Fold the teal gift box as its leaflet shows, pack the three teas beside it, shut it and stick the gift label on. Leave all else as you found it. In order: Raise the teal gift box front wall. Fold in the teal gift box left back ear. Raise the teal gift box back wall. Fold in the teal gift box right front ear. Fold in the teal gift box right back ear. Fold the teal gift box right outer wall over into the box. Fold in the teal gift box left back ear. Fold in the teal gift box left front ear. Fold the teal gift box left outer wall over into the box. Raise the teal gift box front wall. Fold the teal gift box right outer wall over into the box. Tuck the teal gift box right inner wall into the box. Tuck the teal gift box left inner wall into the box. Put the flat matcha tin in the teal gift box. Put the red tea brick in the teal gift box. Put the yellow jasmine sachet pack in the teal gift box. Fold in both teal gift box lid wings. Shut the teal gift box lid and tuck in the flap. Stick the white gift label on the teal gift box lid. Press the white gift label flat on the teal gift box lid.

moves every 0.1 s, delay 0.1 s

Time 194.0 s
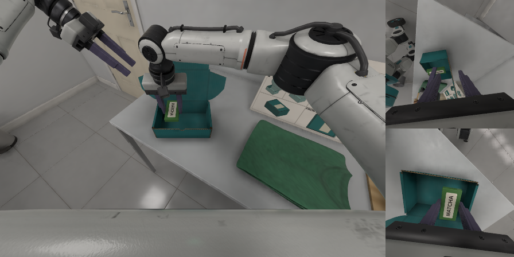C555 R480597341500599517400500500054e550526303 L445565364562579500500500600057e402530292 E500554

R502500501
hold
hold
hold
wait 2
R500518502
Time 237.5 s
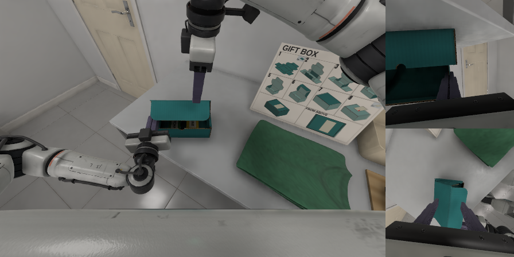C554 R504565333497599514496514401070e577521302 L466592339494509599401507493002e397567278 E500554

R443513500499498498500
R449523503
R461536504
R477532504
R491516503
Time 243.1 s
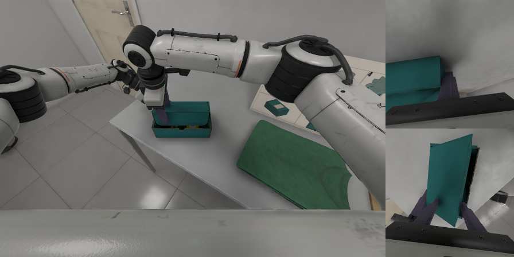C554 R477595336499597524499524403070e549529303 L478614365571570500500500600000e413540298 E500554

R500507485486500500500
R500504485481500500514
R500504485481500500500
R500505487484499500500
R500507490489499500500
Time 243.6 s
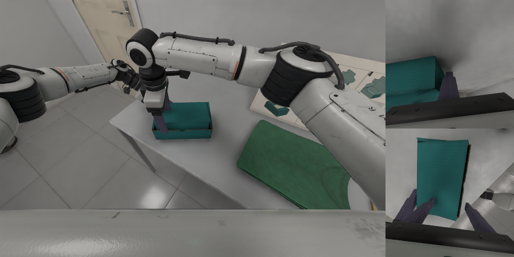C554 R477597329500600504499504400098e547533303 L478614365571571500500500600000e413539298 E500554

R500509493494500500500
R500507495
R500503498498500500505
R500502498
hold
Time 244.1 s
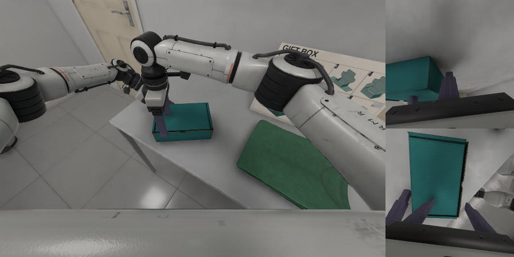C554 R477600327499600494500494400098e545535302 L478614365571571500500500600000e413539298 E500554

hold
R500502499499500500497
hold
hold
R500501499 L500499500
R500496499e499494500 L500494500e501492501
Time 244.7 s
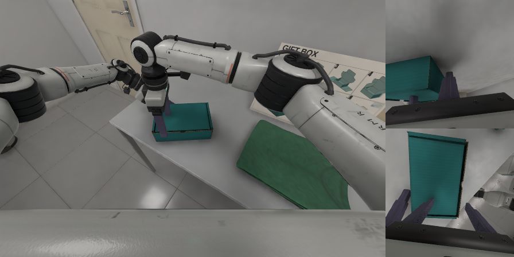C554 R477600327499600494500494400100e545535302 L478614365571571500500500600000e413540298 E500554

R500488499e499485500 L500487501e502484501
R500479499e499480500 L500479501e500480500
R500476499e500480500 L500477500e499480500
R500477500e500479500 L499478499e499479500
R500479500e500479500 L500479499e500479500
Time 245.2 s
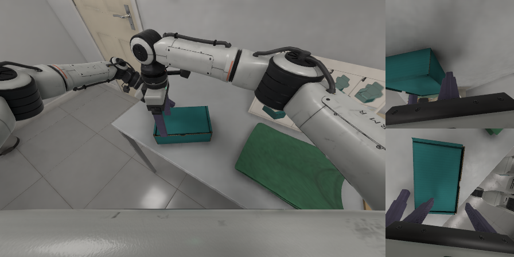C554 R477598326500600493500493400100e545534302 L478612366571570500500500600000e413538298 E500554

R500480500e500479500 L500480500e501479500
R500484500e500481500 L500485500e503482501
R500492500e500489500 L500493500
hold
hold
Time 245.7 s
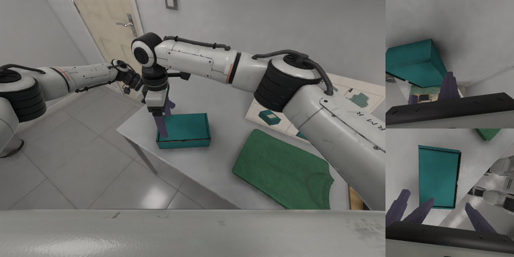C554 R477600326499600493500493400100e545535302 L478615365571571500500500600000e414539298 E500554

hold
hold
R530500501500512499485 L500499500
R560501503500523499466
R571501504500526500500e572501503
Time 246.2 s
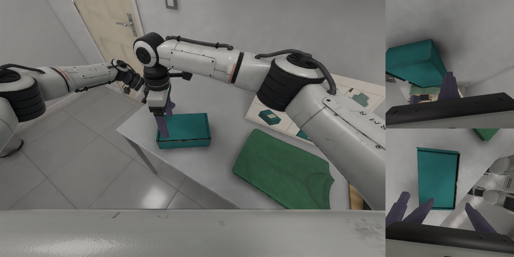C554 R482600326500600493493493401100e551535303 L478614365571570500500500600000e414539298 E500554

R567500502500526499460 L500498498500500502500
R562499500500524499470 L493488490500499509500
R559499500499523499467 L487477480500499516500
R562499502499524498500 L488474470499498520500
R566500504500526498500e551498478 L492479462499497522500e489449487
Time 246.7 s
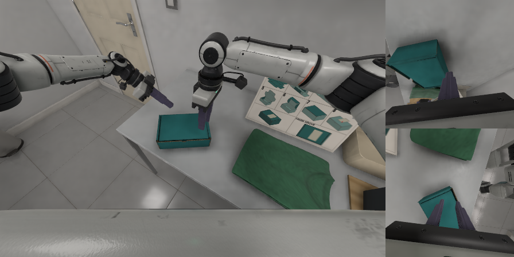C555 R517600327497600495448494415026e586537300 L476609361561579501499500600000e408528296 E500554

R566501503500526499500e550497474 L497485457499497523500e495459488
R564502502500525499500e545498472 L500489455499498522500e505465492
R563502501500525498500e540499470 L501494468499499516500e509475496
R564501501500525498500e536499469 L500499487
R565501501500526497500e532496469 L500501498499500502500
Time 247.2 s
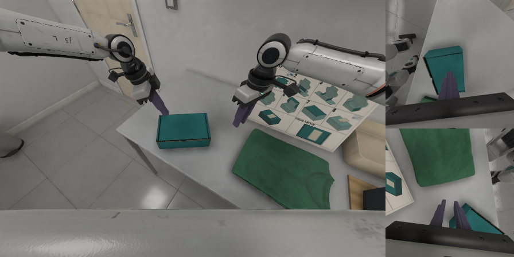C554 R552601329497600497414496449026e613536286 L473601340528596503494499600000e407506290 E500554

R566501500501526494500
R567499496502526487500
R567499490502525480500
R563500482501524476500
R560500476499524475500
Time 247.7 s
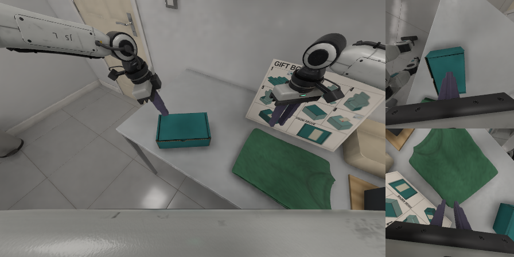C554 R588600327514599498401514497026e626533271 L473600340526597503494499600000e407505290 E500554

R559500471496525475500e504498494
R560500467493526475500e502497497
R558500467491525476500e499493503
R556501469489524477500e495488509 Le500501500
R555500470488519478500e493487509
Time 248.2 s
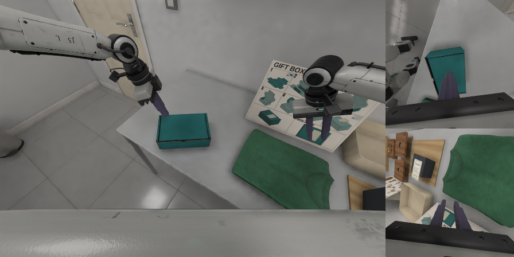C554 R621602311551582474426557536026e629533268 L473602340526597502494499600000e408505291 E500554

R556501470487511480500e496495506
R557502467486505481500e500504500
R557504464485501480500e502510497
R554507463485499480500e503515494
R550510464485499482500e501520497
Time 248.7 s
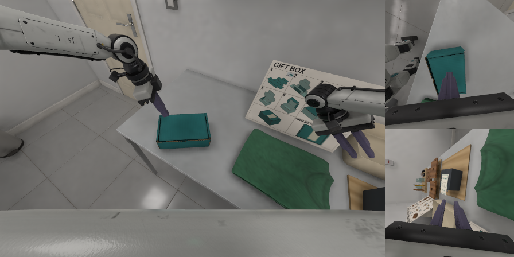C554 R652603293569548446463587531026e628532269 L473601340526597502494499600000e408505291 E500554

R543522468489499486500
R535535475494498492500
R522530485497498497500
hold
R500503500
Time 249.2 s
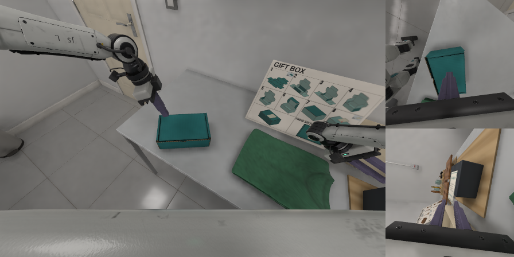C554 R674615278577522440483598514026e627544269 L473601340526597502494499600000e407505291 E500554

hold
R500501500500500500500
R500500501
hold
hold
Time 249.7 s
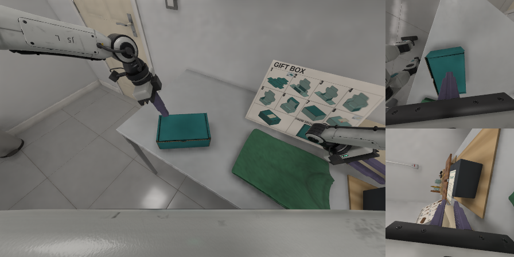C554 R674616278577522441483597514026e627544269 L473601340526597502494499600000e408505291 E500554

hold
R504501496
R510502492
R515504488
R517506487
R516505487e506504489
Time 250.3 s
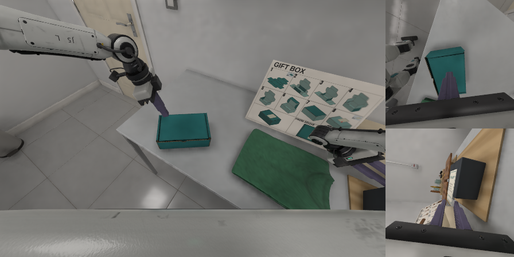C554 R678617275577523441483597514026e628544267 L473601340526597502494499600000e408505291 E500554

R514504489
R511503492
R508502495
R504501497
hold
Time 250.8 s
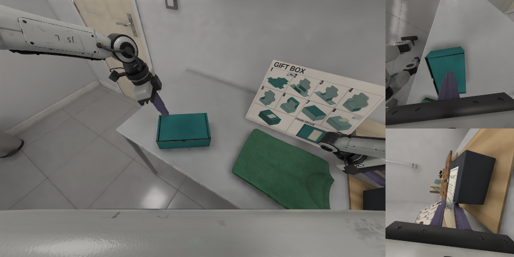C554 R685619269577523441483597514026e630545263 L473601340526597502494499600000e408505291 E500554

hold
R500500500500500500474
hold
hold
hold
hold
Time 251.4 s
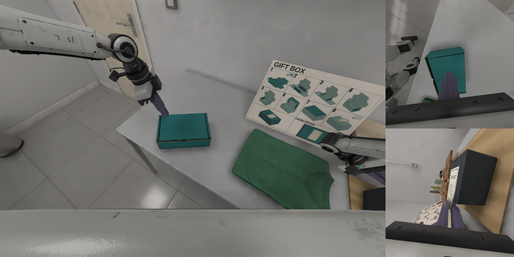C554 R685618269577522441483598514004e630545263 L474601340526597502494499600000e408505291 E500554

hold
hold
hold
R498492498
R496481495
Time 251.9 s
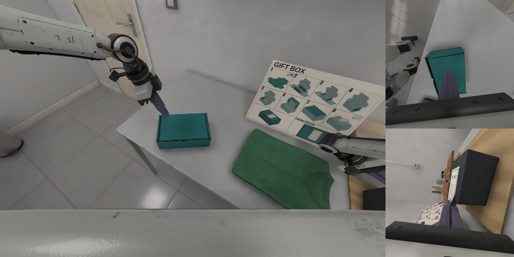C554 R685618269578520441485598513003e630546263 L474601340526597502494499600000e408505291 E500554

R494476493
R492474495
R485472507
R476472521500500500500e498487508 L500500500
R471481536500497499500e489488527
